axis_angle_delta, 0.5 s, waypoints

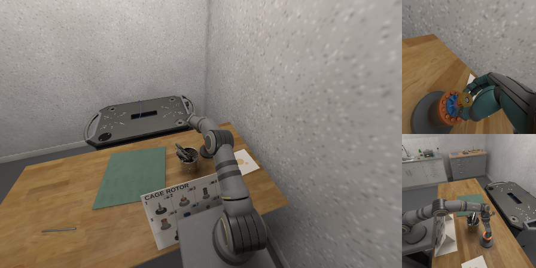R 595 -101 149, 0 0 -100, -12 -99 0, 29, tips 13 18 105, 21 61 106, 5 60 106. Base. Camera 18 134 817, 67 -21 -71, -30 -95 0

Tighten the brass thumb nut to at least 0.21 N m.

rotation: 0.01 0.00 1.00 62.9; gripper: 4.0; thumb: -0.1 -0.5 -0.1; index: 0.0 0.6 0.0; middle: 0.0 0.6 0.0
base: 0.0 -0.1 0.0
